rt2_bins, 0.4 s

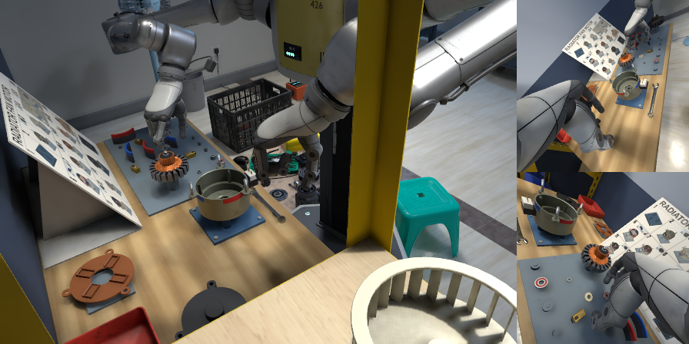R 509 -92 62, 0 0 -100, 93 36 -1, 36, tips 12 11 130, 17 80 124, 7 47 80, -11 44 72. L 550 321 166, 0 0 -100, -58 82 0, 31, tips 13 -18 134, 16 -83 135, 7 -47 80, -11 -44 71. Base. Camera 930 704 553, -53 -63 -56, -72 69 -8

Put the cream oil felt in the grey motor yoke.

0 131 134 118 129 128 125 207 129 137 124 128 126 128 128 128 128 128 128 128 128 128 128 128 128 128 180 128 128 128 128 128 128 128 128 128 128 128 128 128 128 128
